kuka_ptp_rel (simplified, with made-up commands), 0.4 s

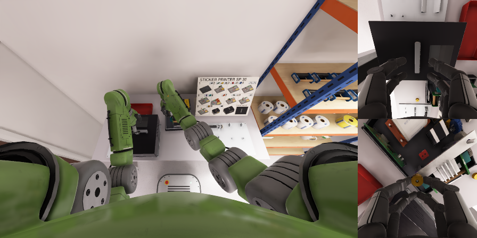R joints -30 28 26 43 140 119 -68, 554 71 112, 0 0 -100, -54 -84 0, 19, tips 18 -18 146, 18 18 146, -18 4 146, -18 -7 146. L joints 10 -38 82 69 120 148 -70, 413 254 188, 0 0 -100, 100 0 0, 46, tips 18 31 147, 18 -31 146, -18 -31 147, -18 31 146. Torso joints 847. Base. Head 0 60. Camera 101 0 827, 50 0 -87, 0 -100 0

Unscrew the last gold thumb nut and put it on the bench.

R: PTP_REL {A1 0.31, A2 -1.68, A3 2.59, A4 -0.90, A5 -0.16, A6 0.12, A7 -16.82}
R: GRIP(4.4)
L: GRIP(46.5)
